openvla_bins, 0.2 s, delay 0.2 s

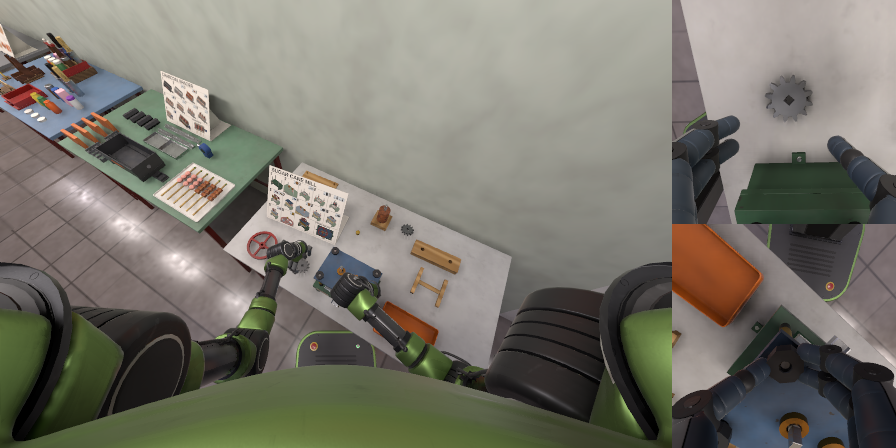R 101 281 846, 0 50 87, -97 22 -12, 22, tips 0 -20 144, 12 20 146, -12 18 146. L -155 172 1043, 0 51 86, 61 -68 41, 79, tips 0 49 146, 12 -48 147, -12 -48 147. Base. Head 0 60. Camera 1094, 0 -50 -87

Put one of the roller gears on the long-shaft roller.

128 128 128 128 128 128 14 128 128 128 128 128 128 128 128 128 127 129 130 128 128 126 162 128 128 128 128 128 128 128 128 128 128 128 128 128 128
